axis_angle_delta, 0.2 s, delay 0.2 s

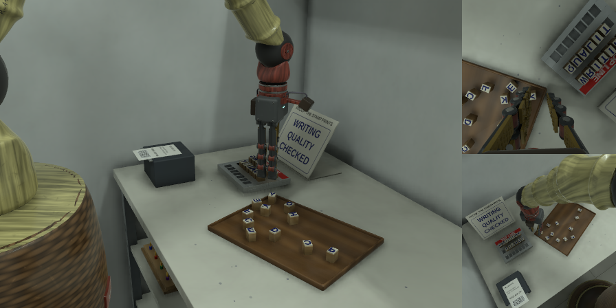R 548 328 88, -1 0 -100, 50 86 0, 28. Base. Camera 330 -682 531, 11 92 -37, 99 -13 0

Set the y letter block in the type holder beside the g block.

position: 0.4 -2.1 -2.9; rotation: -0.07 -0.01 1.00 5.6
base: 0.0 0.0 0.0
